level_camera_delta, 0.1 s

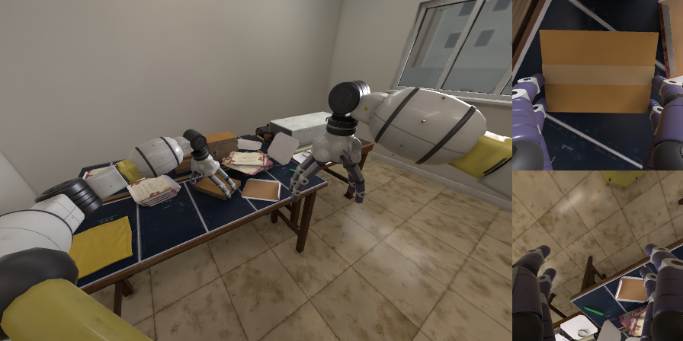R 259 417 528, 0 100 0, -100 0 3, 202, tips 29 -117 235, 29 116 235, -29 116 235, -29 -116 235. L -258 638 859, 10 97 20, 90 0 -44, 202, tips 29 127 228, 29 -124 230, -29 -126 229, -29 128 228. Camera 667, 0 52 85, 100 0 0

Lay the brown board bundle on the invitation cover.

R500499499 L501480500502500499500t500475508i500541510m500544512r500452513
